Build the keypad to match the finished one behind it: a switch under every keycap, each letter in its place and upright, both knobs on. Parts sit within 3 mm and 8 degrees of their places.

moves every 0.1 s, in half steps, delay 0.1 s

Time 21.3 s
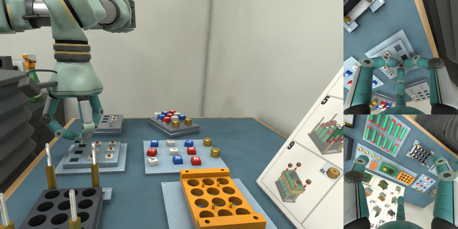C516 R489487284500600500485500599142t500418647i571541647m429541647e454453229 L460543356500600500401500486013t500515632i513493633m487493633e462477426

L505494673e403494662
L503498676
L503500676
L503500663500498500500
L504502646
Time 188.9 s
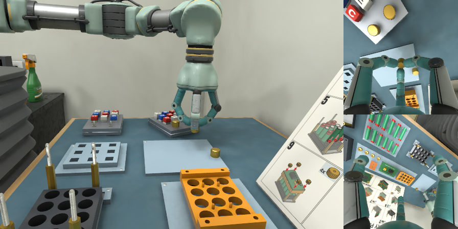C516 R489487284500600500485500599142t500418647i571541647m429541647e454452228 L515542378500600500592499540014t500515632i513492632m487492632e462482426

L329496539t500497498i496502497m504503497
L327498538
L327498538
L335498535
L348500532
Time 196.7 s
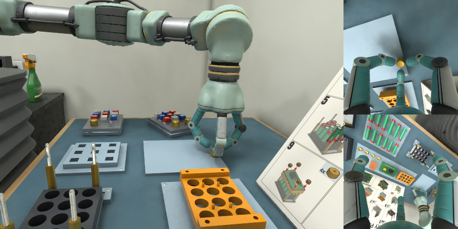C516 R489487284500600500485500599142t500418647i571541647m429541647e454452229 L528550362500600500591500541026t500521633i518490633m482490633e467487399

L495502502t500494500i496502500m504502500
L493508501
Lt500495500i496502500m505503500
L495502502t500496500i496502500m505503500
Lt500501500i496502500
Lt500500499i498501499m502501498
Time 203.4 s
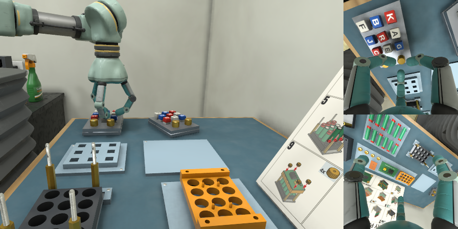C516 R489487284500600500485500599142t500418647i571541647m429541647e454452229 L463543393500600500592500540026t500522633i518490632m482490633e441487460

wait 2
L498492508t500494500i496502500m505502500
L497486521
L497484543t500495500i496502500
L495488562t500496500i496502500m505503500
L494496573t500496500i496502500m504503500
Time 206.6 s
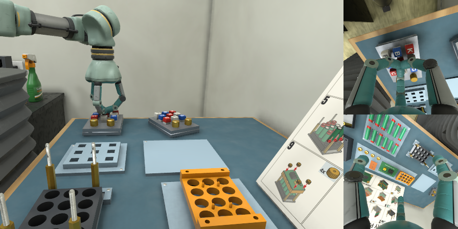C516 R489487284500600500485500599142t500418647i571541647m429541647e454452229 L456546408500600500592500540000t500506633i506497633m495496633e427488472

hold
hold
L497498501500506500500
L497498501500512500500
L497498501500518500500
L498498499500520500500
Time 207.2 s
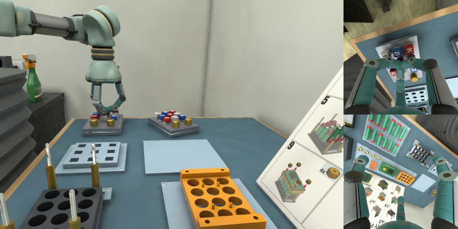C516 R489487284500600500485500599142t500418647i571541647m429541647e454452229 L456546408500600500593500538000t500506633i506497633m495496633e427487472

L498498499500516500500
hold
hold
hold
hold
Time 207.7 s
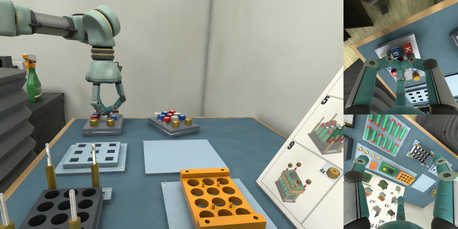C516 R489487284500600500485500599142t500418647i571541647m429541647e454452229 L456546408500600500596500529000t500506633i506497633m495496633e427487472

L498500499
L498502499
L497506501
L497506501
L497506501
L497504501
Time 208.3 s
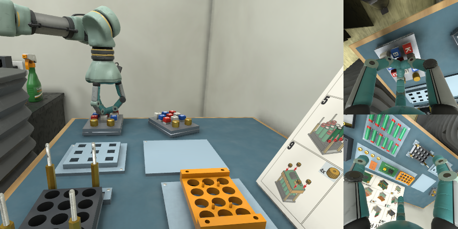C516 R488486284500600500485500599142t500418647i571541647m429541647e454452229 L456546408500600500596500529000t500506633i506497633m495497633e427487472

L497494501
L497486501
L497484501
hold
hold
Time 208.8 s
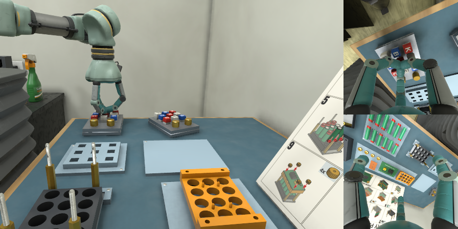C516 R489487284500600500485500599142t500418647i571541647m429541647e454452229 L456545408500600500596500529000t500506633i506497633m495496633e427486472

hold
hold
L500488500
L500478500t500498497i495502495m505503495
L500458496t500507500i504497498m495498498
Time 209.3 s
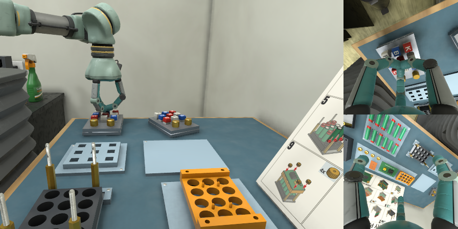C516 R489486284500600500485500599142t500418647i571541647m429541647e454452229 L456544408500600500596500529000t500506633i506497633m495496633e427486472

L502442487t500514501i511494499m488494499
L506428469t500513502i511494500m489494500
L512424446t500508500
L521436413
L528454385m498499500
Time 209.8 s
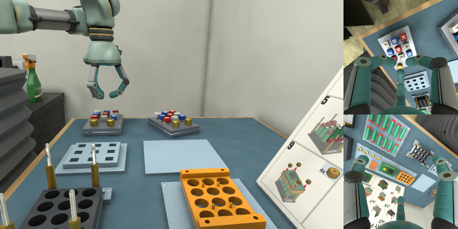C516 R488486284500600500485500599142t500418647i571541647m429541647e454452229 L458532403500600500596500529023t500520633i517491632m483491632e431480469

L531474369
L531488369
L525494386
L519498407
L511498434
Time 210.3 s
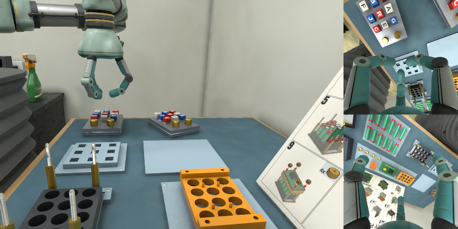C516 R489487284500600500485500599142t500418647i571541647m429541647e454452229 L464528379499600500596500529025t500521632i518490632m482490632e450477449

L505498456
L503498475
hold
hold
L497498501
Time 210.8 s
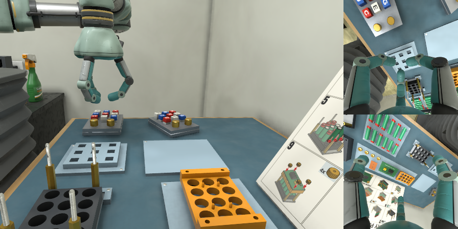C516 R489487284500600500485500599142t500418647i571541647m429541647e454452229 L466528371500600500596500529025t500521632i518490632m482490632e456477440

hold
hold
hold
hold
hold
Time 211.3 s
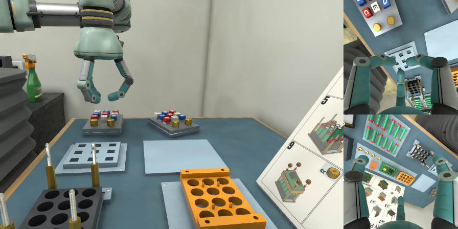C516 R489487284500600500485500599142t500418647i571541647m429541647e454452229 L465528371500600500596500529025t500521632i518490632m482490632e456477440

hold
hold
hold
hold
hold
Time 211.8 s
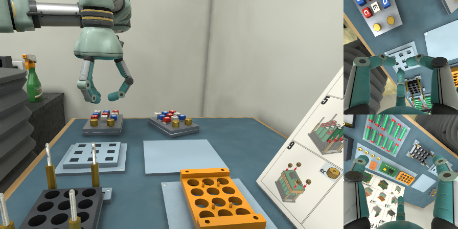C516 R489487284500600500485500599142t500418647i571541647m429541647e454452229 L465528371500600500596500529025t500521632i518490632m482490632e456477440

done
